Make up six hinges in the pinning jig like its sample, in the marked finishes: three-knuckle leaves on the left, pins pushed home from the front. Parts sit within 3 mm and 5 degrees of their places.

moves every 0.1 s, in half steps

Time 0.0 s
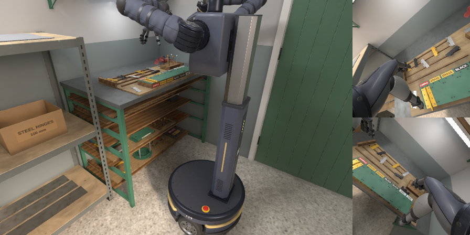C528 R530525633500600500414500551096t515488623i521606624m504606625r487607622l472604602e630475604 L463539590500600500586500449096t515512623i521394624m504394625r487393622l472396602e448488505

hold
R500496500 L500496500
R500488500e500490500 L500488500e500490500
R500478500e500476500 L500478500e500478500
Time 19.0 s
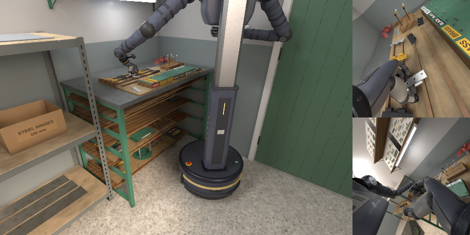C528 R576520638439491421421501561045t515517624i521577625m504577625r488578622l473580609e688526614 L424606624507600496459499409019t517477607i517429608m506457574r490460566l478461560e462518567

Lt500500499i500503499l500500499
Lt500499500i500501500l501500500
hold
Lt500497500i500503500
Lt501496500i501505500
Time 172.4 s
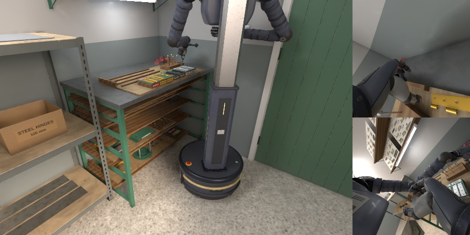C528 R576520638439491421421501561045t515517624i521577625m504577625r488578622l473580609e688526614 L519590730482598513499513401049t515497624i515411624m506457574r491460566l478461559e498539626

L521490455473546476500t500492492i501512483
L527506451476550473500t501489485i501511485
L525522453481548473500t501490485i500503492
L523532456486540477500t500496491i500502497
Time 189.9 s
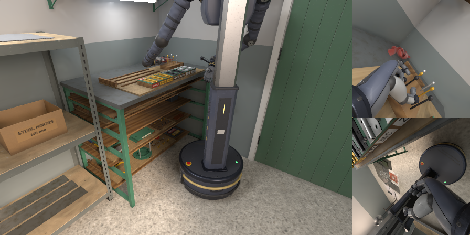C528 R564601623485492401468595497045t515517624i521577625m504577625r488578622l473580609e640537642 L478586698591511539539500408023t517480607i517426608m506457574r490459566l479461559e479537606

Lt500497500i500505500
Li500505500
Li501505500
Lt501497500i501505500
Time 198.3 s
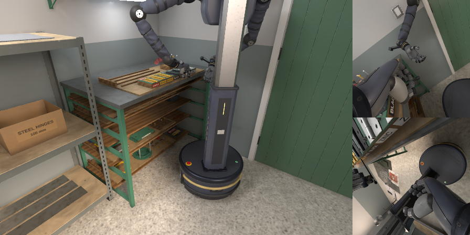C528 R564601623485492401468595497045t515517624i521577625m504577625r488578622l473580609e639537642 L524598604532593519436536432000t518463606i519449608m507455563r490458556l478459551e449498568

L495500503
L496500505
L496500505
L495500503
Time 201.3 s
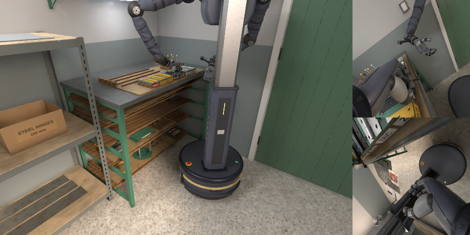C528 R564601623485492401468595497045t515517624i521577625m504577625r488578622l473580609e639537642 L509598615532593519436536432000t518464606i519449608m507455563r490457556l478459551e444492577

Lt500502500i500499500
L498498499t500503500i499497500
L497492497t500505500i499496500
L500484497t500508500i499489500m500500502r500501502l500501501
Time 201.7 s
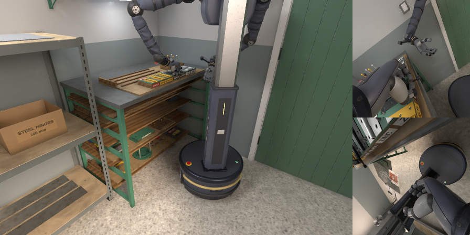C528 R564601623485492401468595497045t515517624i521577625m504577625r488578622l473580609e639537642 L509597615532593519436535432002t518467606i519446608m507455563r490457556l478459551e444491577

L515476498503494505500t499510501i498486500m500502506r500503503l501502505
L535474499508488509500t500506501m500500506r500502506l500501504
L551482494509484514500t499502500m500500506r500501504l500501503e515514455
L557492489511482515500m500500506l500500502
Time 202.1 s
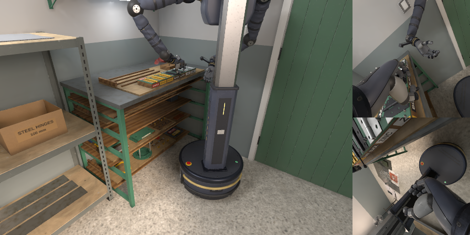C528 R564601623485492401468595497045t515517624i521577625m504577625r488578622l473580609e639537642 L517592614522594526440534428015t517474607i517433608m507455570r490460561l478460555e445491571

L545506491509484514500r500500502
L525520495505490510500r500500502l501500502
L510524501503496505500r500500502
L498522506502498501500r500500502l500500502
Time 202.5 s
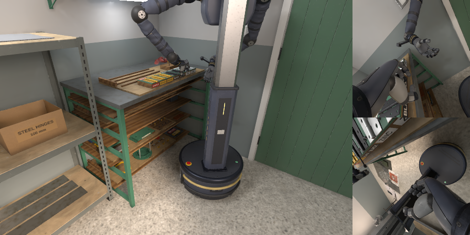C528 R564601623485492401468595497045t515517624i521577625m504577625r488578622l473580609e640537642 L521596614514594531443534425015t517474607i517433608m507456573r490460563l479461557e452498561

L489514509m500500501r500500502l500500502
L482506514r500500502
L480502514r500500502
L478502516l501500501
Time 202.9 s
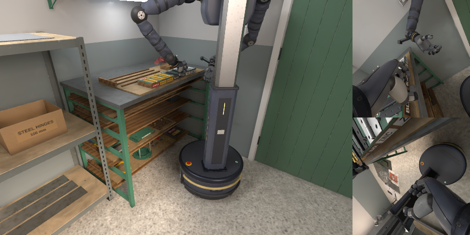C528 R564601623485492401468595497045t515517624i521577625m504577625r488578622l473580609e640537642 L518598616515594531443534425015t517474607i517433608m507456574r490460565l478461559e451499563

L476500519
L476500519
L482500514
L491500508
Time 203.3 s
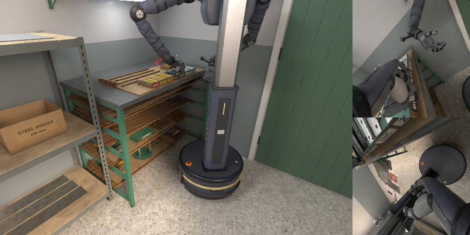C528 R564601623485492401468595497045t515517624i521577625m504577625r488578622l473580609e640537642 L513598620515594531443534425015t518474607i517433608m507456574r490460566l479461560e449497566

hold
hold
L497500503
hold
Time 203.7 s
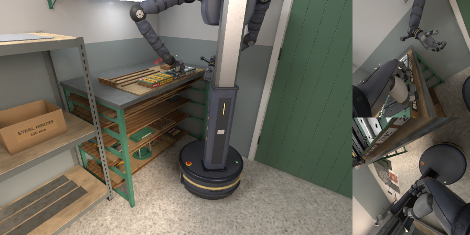C528 R564601623485492401468595497045t515517624i521577625m504577625r488578622l473580609e640537642 L513598620515594531444534425015t519474607i517433608m507456574r490460566l479461560e449497566

L499496502t498500500
L508478494t497500500
L518458495498498499500
L517448526494484495500
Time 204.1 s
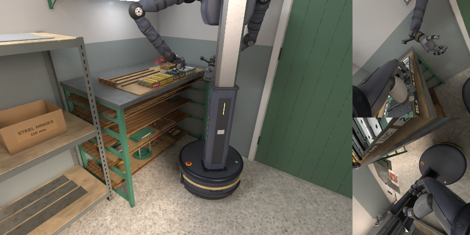C528 R563601623485492401468595497045t515517624i521577625m504577625r488578622l473580609e640537642 L515593619515594531444533424014t516474607i517433608m507456574r490460566l479461560e448494566

L507444568491468489500t501500500e496490499
L491450596486456480500e494498513
L472460611483448471500e492504527
L455472612483446461500e496510523
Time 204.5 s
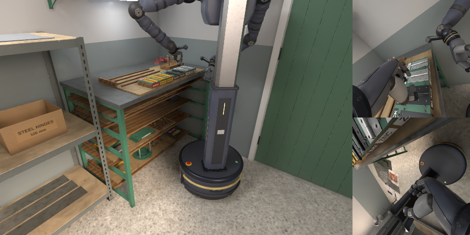C528 R564601623485492401468595497045t515517624i521577625m504577625r488578622l473580609e640537642 L512582642522594526482530406014t517474607i517433608m507456574r490460566l479461560e447493568

L442482606486446456500e502516510
L437492593494448449500e519532485
L433500582501450445500e543558458
L438506565504458447500
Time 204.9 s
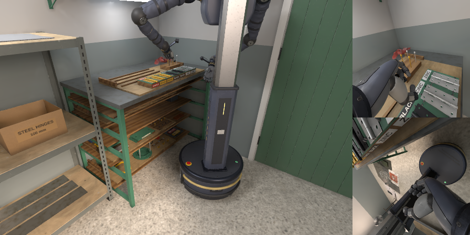C528 R563601623485492401468595497045t515517624i521577625m504577625r488578622l473580609e640537642 L498580662547581535529523407014t517474607i517433608m507456574r490460566l479461560e451501566

L447508549508466451500
L452512540511468454500e636620439
L454514537515468449500e647618475
L457514540522468445500
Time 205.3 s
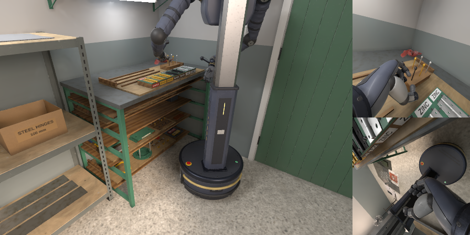C528 R564601623485492401468595497045t515517624i521577625m504577625r488578622l473580609e640537642 L488581672563555555558515420014t517474607i517433608m507456574r490460566l479461560e478526554

L464516535526466443500
L474516533529466443500
L491518535527472451500
L510520538520478465500
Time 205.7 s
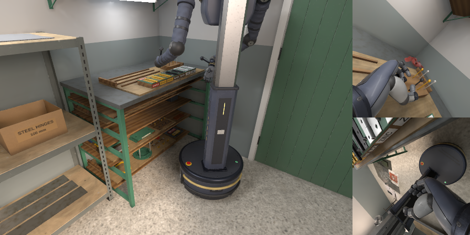C528 R564601623485492401468595497045t515517624i521577625m504577625r488578622l473580609e640537642 L483584681562516577578502437014t517474607i517433608m507456574r490460566l479461560e504543565

L523518541511488481500
L528514541504496495500
L525508532
L517504523e502502513
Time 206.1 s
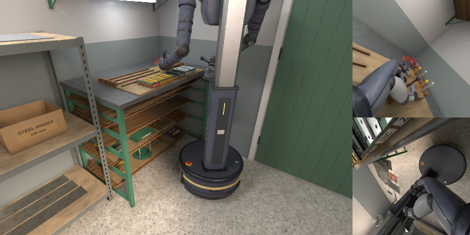C528 R564601623485492401468595497045t515517624i521577625m504577625r488578622l473580609e640537642 L489586689560510579580500440014t517474607i517433608m507456574r490460566l479461560e512547575

L509502511
hold
hold
hold
Lt501495500i501506500
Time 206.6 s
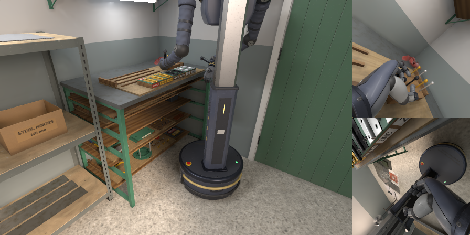C528 R564601623485492401468595497045t515517624i521577625m504577625r488578622l473580609e640537642 L489586690560510579580500440014t517474607i517433608m507456574r490460566l479461560e512547576

L500498500
Lt500496500
Lt500498500i501506500
L500500500i501506500
